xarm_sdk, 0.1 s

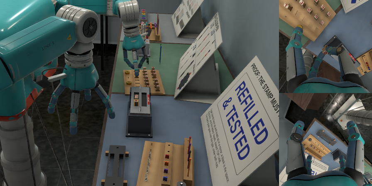R 340 -319 251, 0 0 -100, 0 100 0, 126, tips 0 -73 123, 72 0 123, 0 72 123, -72 0 123. L 427 194 146, 17 -1 -98, 98 11 17, 7, tips 0 10 123, 76 0 122, 0 -11 123, -76 0 121. Base. Camera 516 -965 678, -5 87 -49, 100 9 5
right.set_servo_cartesian([340.4, -319.1, 251.4, -180.0, -0.1, -180.0])
right.set_gripper_position(850)
right.move_thumb(0.0, -72.6, 123.2)
right.move_index(72.4, 0.0, 123.3)
right.move_middle(0.0, 72.4, 123.3)
right.move_ring(-72.4, 0.0, 123.3)
left.set_servo_cartesian([427.5, 193.5, 145.8, 170.1, 1.8, 95.9])
left.set_gripper_position(49)
left.move_thumb(0.0, 9.9, 122.8)
left.move_index(75.6, 0.0, 122.0)
left.move_middle(0.0, -10.7, 122.6)
left.move_ring(-75.7, 0.0, 121.4)
base.move(0.0, 0.0, 0.0)

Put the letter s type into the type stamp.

right.set_servo_cartesian([340.3, -319.1, 251.4, -180.0, -0.1, -180.0])
left.set_servo_cartesian([431.2, 140.9, 144.7, 167.8, 3.0, 94.8])
left.set_gripper_position(0)
left.move_thumb(0.0, 1.8, 118.2)
left.move_index(75.2, 0.0, 122.2)
left.move_middle(0.0, 1.4, 115.9)
left.move_ring(-75.4, 0.0, 121.6)
base.move(0.1, 0.0, 0.0)
